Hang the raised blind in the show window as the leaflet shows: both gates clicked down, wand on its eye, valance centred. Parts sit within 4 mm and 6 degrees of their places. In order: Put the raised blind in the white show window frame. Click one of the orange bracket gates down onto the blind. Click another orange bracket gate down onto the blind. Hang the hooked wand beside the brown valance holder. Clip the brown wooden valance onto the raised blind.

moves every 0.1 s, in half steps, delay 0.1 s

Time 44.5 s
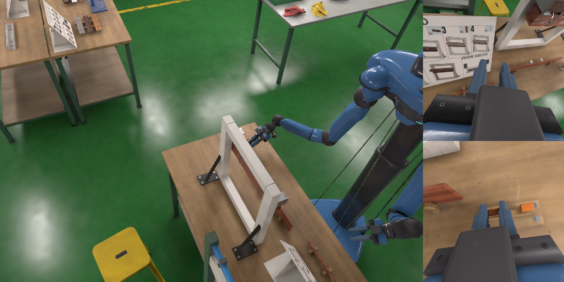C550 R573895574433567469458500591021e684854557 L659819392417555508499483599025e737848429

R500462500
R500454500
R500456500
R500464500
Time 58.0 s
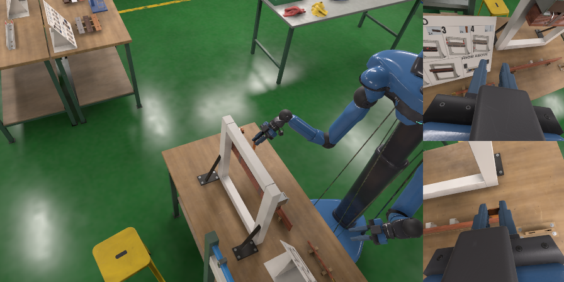C550 R572853542432567470459500591021e682853552 L659819392417555508499483599025e737848429

R512438415498498502500
R514438415
R516436415
R515436417
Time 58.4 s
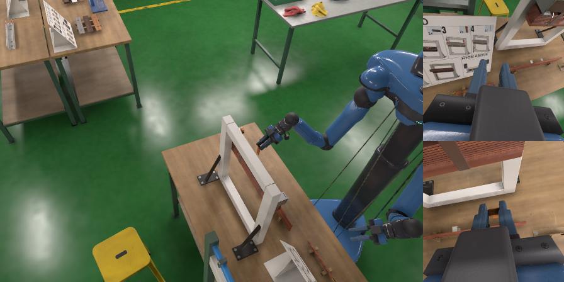C550 R575841525432566469459500591021e677852548 L659819392417555508499483599025e737848429

R515436417
R517434418
R517434418498500502500
R518436416
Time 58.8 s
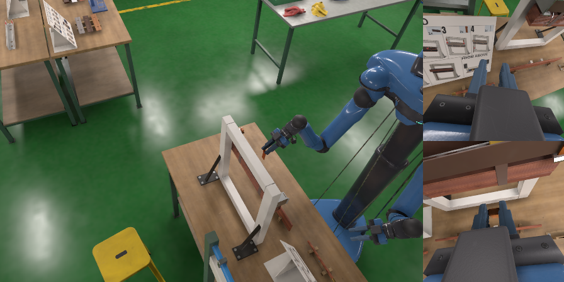C550 R579825504432566469459500591021e668849540 L659819392417555508499483599025e737848429

R520440414
R520442414
R518444412500498500500
R518448410
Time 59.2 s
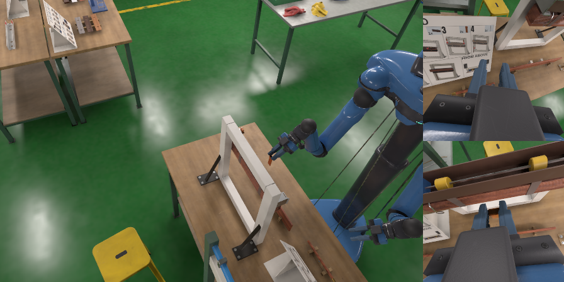C550 R583811485431566468459501591021e660843527 L659819392417555508499483599025e737848429

R518450410
R519452408
R521456406500500498500
R521458404
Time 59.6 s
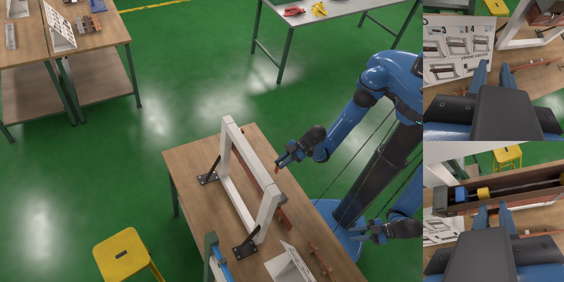C550 R587801464432566468459501591021e656834511 L659819392417555508499483599025e737848429

R519462402500498498500
R519468404
R516474413
R512484427500500498500
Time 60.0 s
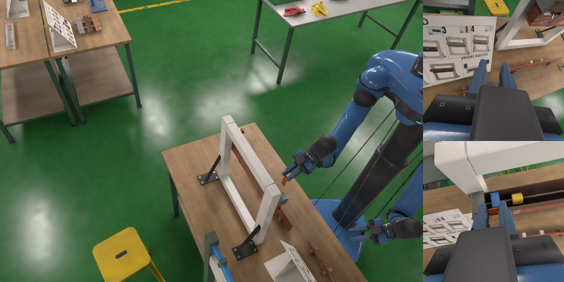C550 R592793443433567468458501591021e656823496 L659819391417555508499483599025e737848429

R506502452
R500516474
R497514490
hold
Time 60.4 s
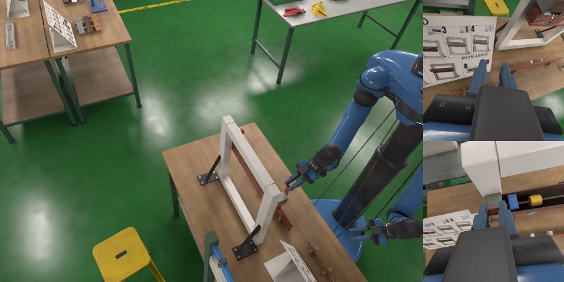C550 R593794433433568469458501591021e658819490 L659819391417555508499483599025e737848429

hold
hold
R498502500
R496506499
